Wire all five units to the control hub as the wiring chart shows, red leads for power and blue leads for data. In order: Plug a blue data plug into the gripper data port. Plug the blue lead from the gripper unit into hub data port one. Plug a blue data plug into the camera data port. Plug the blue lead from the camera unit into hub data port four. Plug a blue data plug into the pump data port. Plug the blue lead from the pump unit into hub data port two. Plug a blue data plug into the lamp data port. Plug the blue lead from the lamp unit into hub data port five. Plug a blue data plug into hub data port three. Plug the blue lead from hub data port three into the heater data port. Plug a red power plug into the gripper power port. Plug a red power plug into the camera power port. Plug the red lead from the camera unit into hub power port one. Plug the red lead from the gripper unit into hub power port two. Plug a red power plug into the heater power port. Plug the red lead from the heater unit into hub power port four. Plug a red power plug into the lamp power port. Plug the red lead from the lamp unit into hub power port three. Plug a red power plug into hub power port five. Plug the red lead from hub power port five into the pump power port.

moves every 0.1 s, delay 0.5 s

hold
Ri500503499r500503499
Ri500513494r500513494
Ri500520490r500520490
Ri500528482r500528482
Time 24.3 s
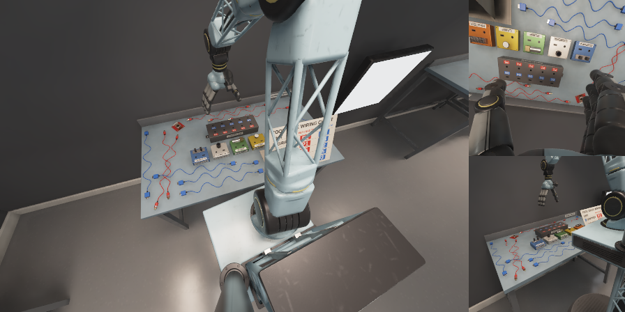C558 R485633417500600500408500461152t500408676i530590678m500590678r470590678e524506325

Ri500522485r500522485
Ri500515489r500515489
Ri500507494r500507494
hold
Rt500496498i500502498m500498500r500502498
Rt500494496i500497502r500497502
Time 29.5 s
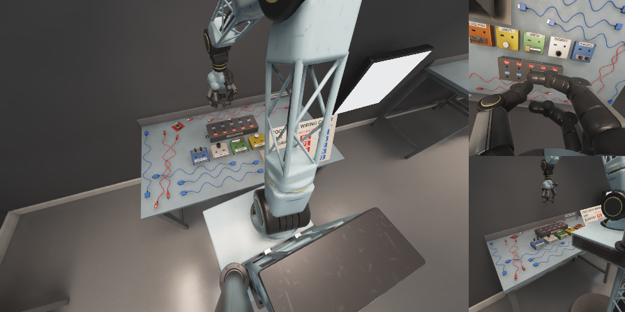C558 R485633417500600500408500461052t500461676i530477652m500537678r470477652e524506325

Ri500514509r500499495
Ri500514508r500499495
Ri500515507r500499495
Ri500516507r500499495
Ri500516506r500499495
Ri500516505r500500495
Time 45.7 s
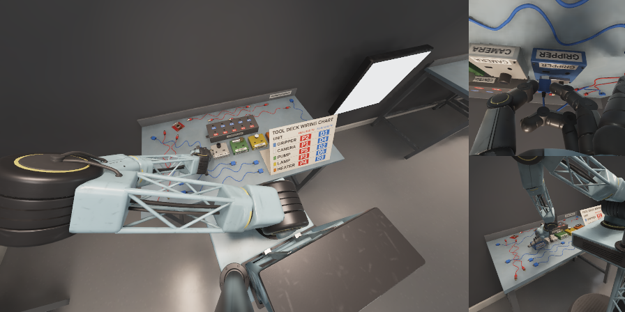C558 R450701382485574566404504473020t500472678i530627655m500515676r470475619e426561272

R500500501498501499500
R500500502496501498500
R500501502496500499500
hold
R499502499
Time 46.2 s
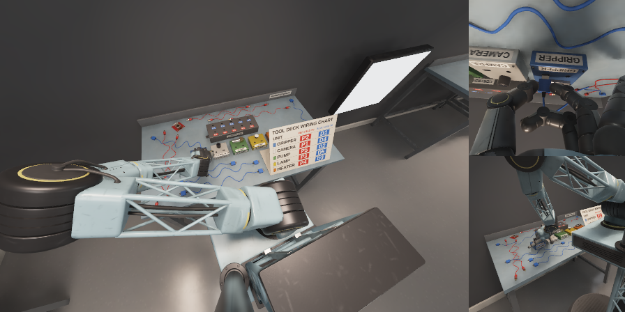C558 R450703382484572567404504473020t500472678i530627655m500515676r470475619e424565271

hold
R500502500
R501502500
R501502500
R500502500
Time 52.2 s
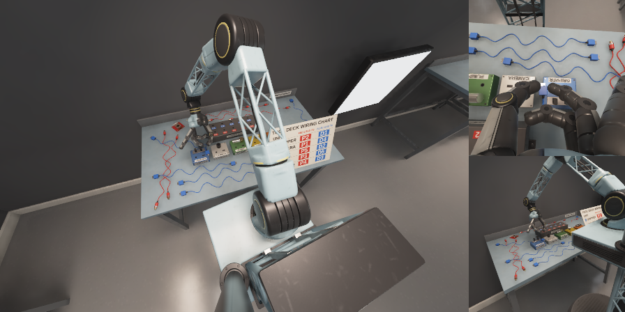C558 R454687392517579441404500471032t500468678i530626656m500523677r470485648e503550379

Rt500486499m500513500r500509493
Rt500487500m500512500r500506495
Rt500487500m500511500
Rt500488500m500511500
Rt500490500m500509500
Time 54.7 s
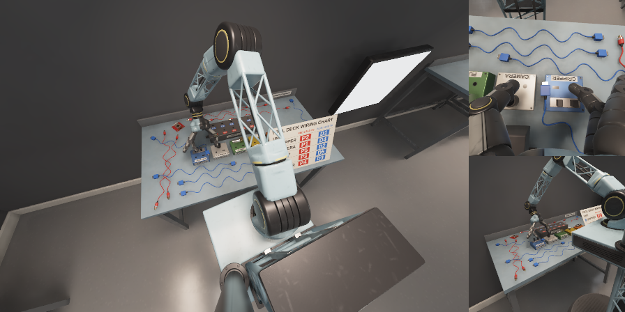C558 R456696392517579441404500471094t500435676i530625657m500552678r470624657e502555382

Rt500510500m500495500
Rt500511500m500496500
Rt500512500
Rt500512500
Rt500512500
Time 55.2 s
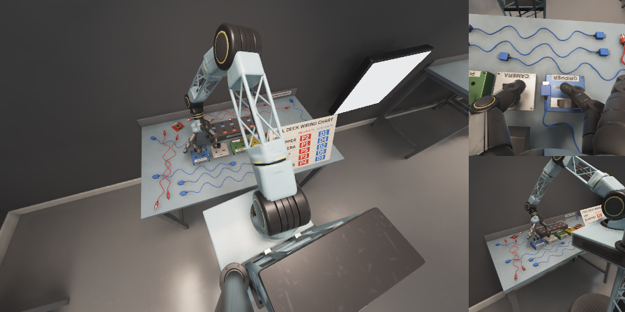C558 R456697392517579441404500471064t500447676i530625657m500535678r470624657e502556383

Rt500507498i500498501m500488497r500498502
Rt500502500i500499500m500499500r500501500
R500498499502499501500t500503500i500501499
R501495499505498502500
R501492498508497502500
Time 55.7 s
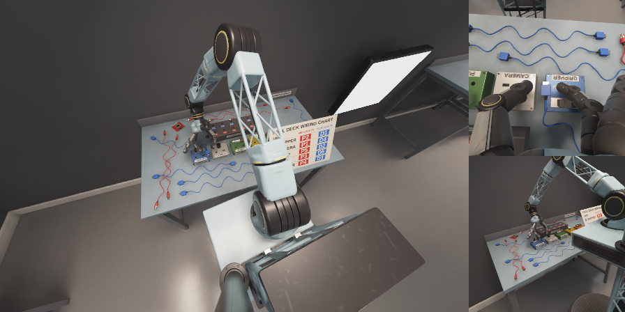C558 R456697392517579441404500471044t500462676i530625657m500529678r470624657e502556383

R500490498510497503500
R500492498509498503500m500501500
R501493499506498502500
R501496499503499501500
hold
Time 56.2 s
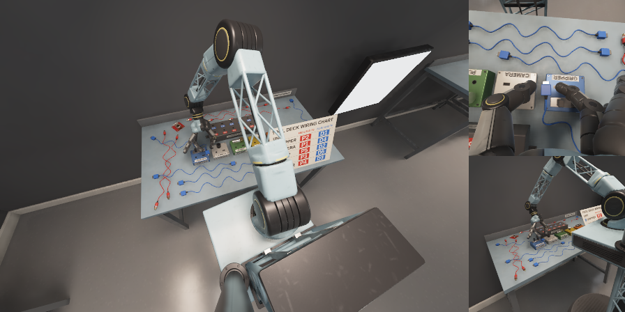C558 R456696392517582445405499469036t500468676i530625656m500527678r470624658e502553381

R500500500
hold
Rr500499501
Rr500490508
Rr500485512
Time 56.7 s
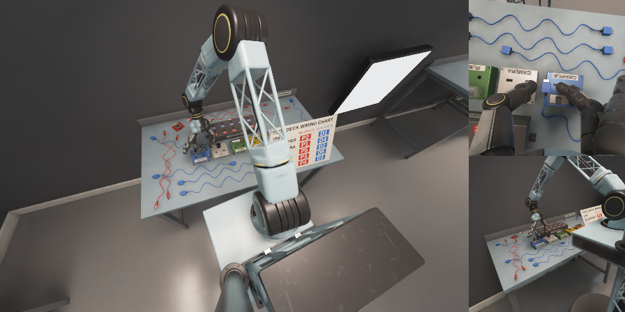C558 R456693392516588455406500466036t500469676i530625656m500528678r470624658e503544374

Rr500486511
Rr500484510
Rr500483510
Rr500483509
Rr500482508
Rr500482507
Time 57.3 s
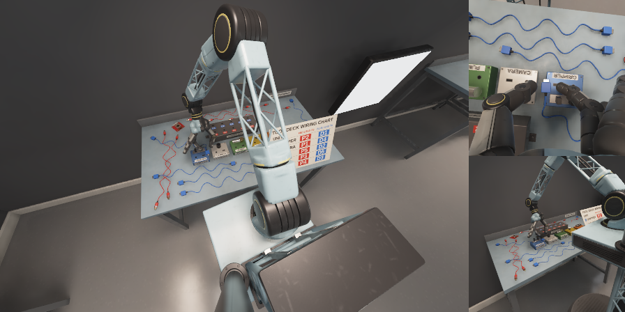C558 R456693392516588455406500466036t500469676i530625656m500528678r470616664e503544374

Rr500482506
Rr500482505
Rr500481504
Rr500481503
Rr500481502
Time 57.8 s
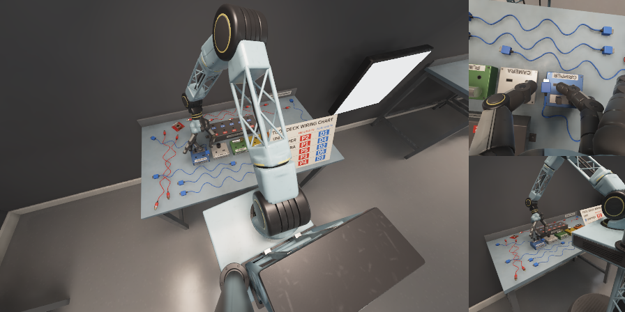C558 R456693392516588455406500466036t500469676i530625656m500528678r470592679e503544374

Rr500481501
Rr500481500e498498500
R500501500r500481499e497497502
Rr500481498e497496504
Rr500482498e497495505
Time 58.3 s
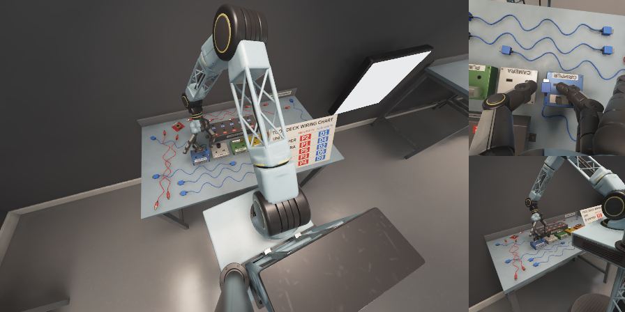C558 R456693392516588455406500466036t500469676i530625656m500528678r470563687e503544374

Rr500482497e497494506
Rr500482496e497494507
Rr500482495e496493507
Rr500483494e496492508
Rr500483493e495492508
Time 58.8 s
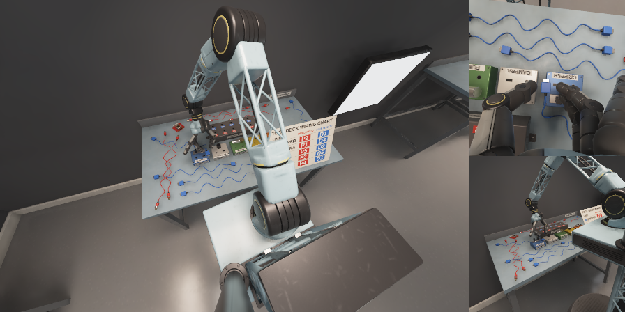C558 R456695392516588455406500466036t500469676i530625656m500528678r470535687e502546375

Rr500484492e495492508
Rr500486492e495493508
Rr500489493e496492507
Rr500492494e496493507
Rr500494495e496493507
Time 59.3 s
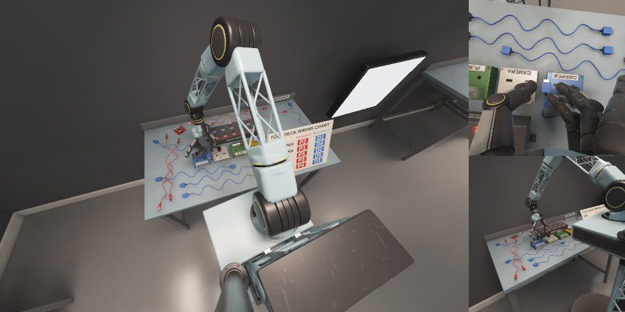C558 R456704392516588455406500466036t500469676i530625656m500528678r470508681e500552379

Rr500496495e496493507
Rr500496495e496493506
Rr500497495e496494506
R500499500r500497495e497494505
Rr500497495e497495504
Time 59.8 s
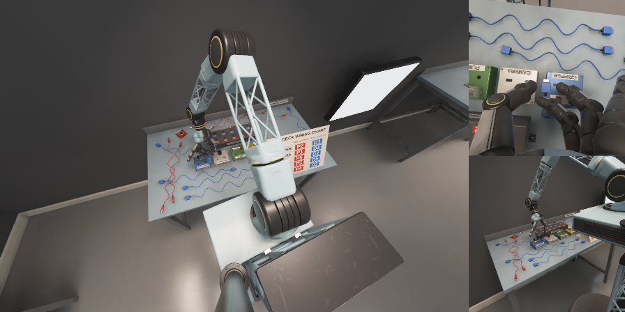C558 R456715392516588455406500466036t500469676i530625656m500528678r470489671e497558383

Rr500497495e498496503
Rr500497495
Rr500498495e499497501
Rr500498495
R500499500r500498495
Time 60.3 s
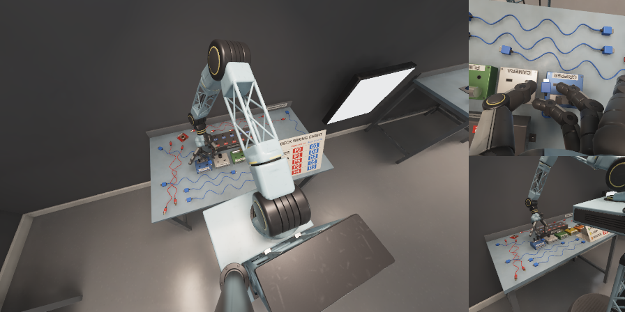C558 R456726392516588455406500466036t500469676i530625656m500528678r470482662e495567387

Rr500498495
Rr500498495
Rr500498495
Rr500499495
R500500500r500499495
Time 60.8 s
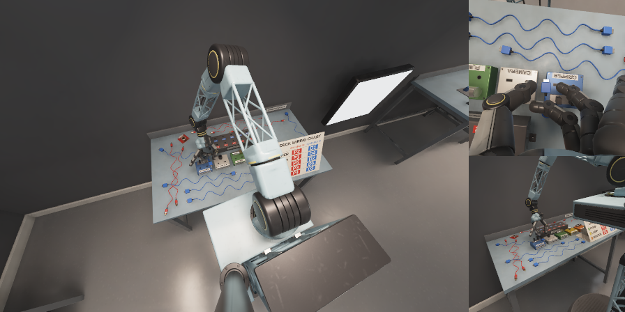C558 R456730392516588455406500466036t500469676i530625656m500528678r470478654e494570388

R500502500r500499495
R499504500r500499495
R499506501501500499500r500499495
R499507501r500499495
R499507501r500499495
R499507501500499499500r500500495
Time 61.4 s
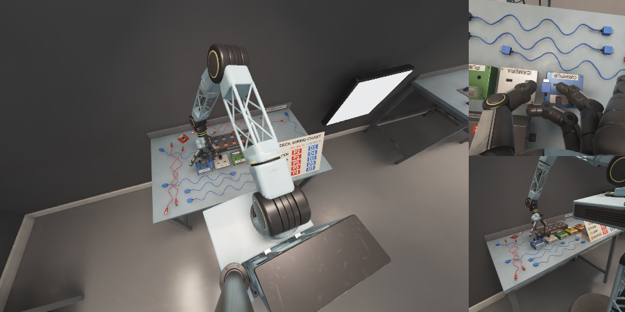C558 R456730392516588455406500466036t500469676i530625656m500528678r470475645e494570388

R500508501r500500495
R499508500501500499500r500500495
R499507500r500500495
R499507500501500499500r500500495
R499508501r500500495
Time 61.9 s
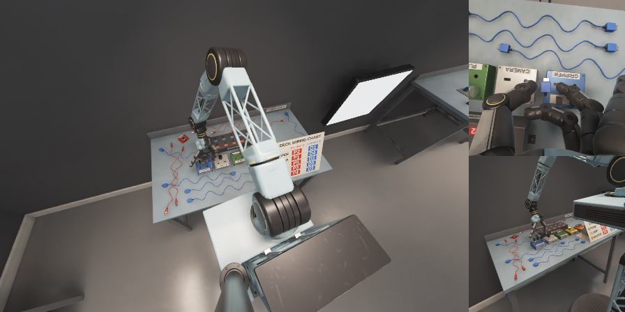C558 R456733392517588456406501466036t500469676i530625656m500528678r470474637e493573389

R499508501500500499500r500500495
R500507500500500499500r500501495
R500505500r500501495
R499504501r500501495
Rr500501496
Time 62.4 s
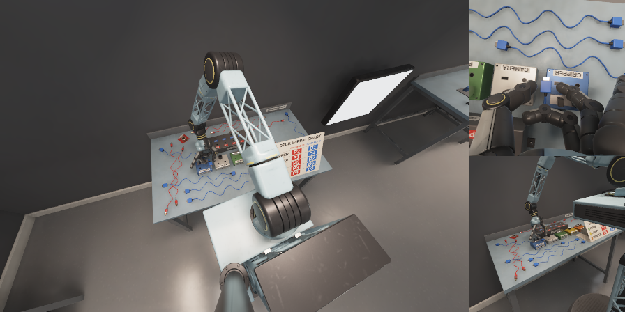C558 R455738392519588457406503466036t500469676i530625656m500528678r470474629e490576389

R500501500
Rr500500499
hold
hold
R500500500
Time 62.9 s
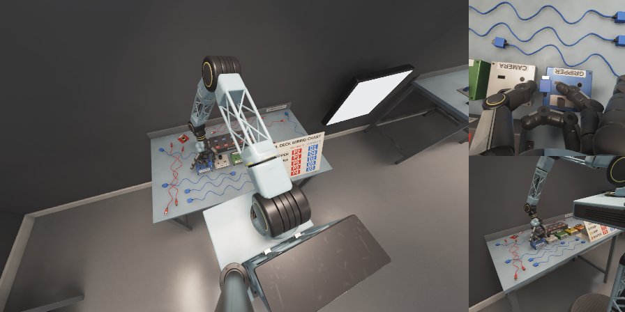C558 R455741393520588457406504466036t500469676i530625656m500528678r470474621e488580390

R500501500
R500502500
R500502500
R500502500
hold
R501501500
R501502500
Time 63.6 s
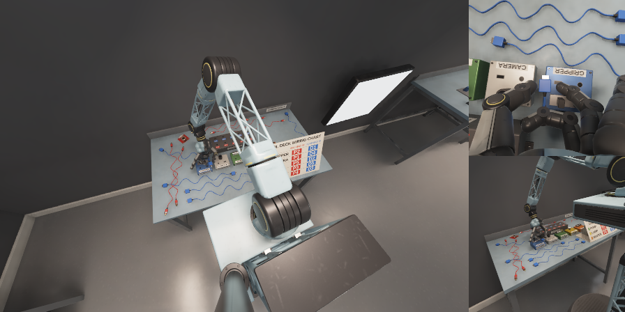C558 R455742393520588457406504466036t500469676i530625656m500528678r470475619e488580390

hold
R500502500
hold
R500502499
hold
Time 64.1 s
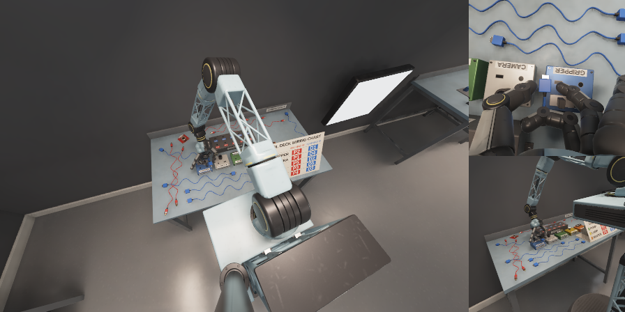C558 R455743393520588457406504466036t500469676i530625656m500528678r470475619e488581390

R500501500
R500500500
hold
hold
hold
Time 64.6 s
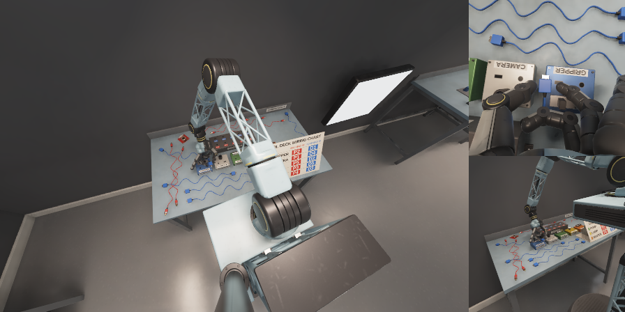C558 R455744393520588457406504466036t500469676i530625656m500528678r470475619e487582390

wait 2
Rt500514500
Rt500525492
Rt500530486m500498500
Rt500529484m500487498
Rt500528482
Rt500525479m500487497
Rt500525479
Rt500524480m500485496
R496501499500499500500t500522482m500483496
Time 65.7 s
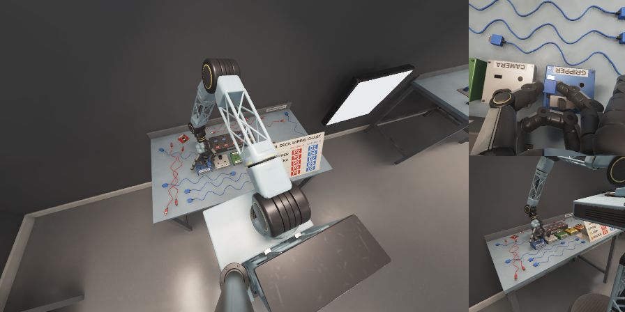C558 R455744393520588457406504466021t500485673i530625656m500529678r470475619e487582390

Rm500481496
hold
hold
Rt500486501m500496498
Rt500488498m500494497
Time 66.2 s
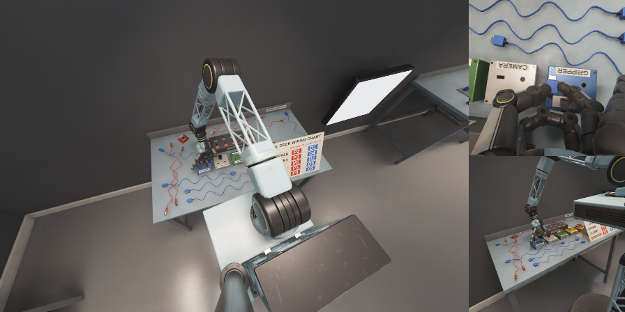C558 R455744393520588457406504466012t500496665i530625656m500531679r470475619e487581391

Rt500490496m500494497
Rt500488498m500497498
Rt500487507m500501501
Rt500490509m500503502
Rt500495508
